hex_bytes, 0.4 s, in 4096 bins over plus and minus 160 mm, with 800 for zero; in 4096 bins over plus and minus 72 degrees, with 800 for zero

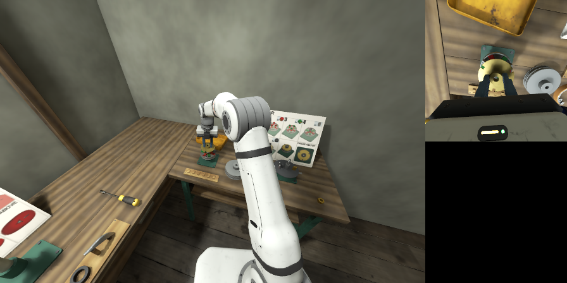R -28 538 625, 0 100 0, 100 0 -6, 29. Base. Camera 662, 0 63 77, 100 0 0

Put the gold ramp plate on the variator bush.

815804841800800800FF4800800800
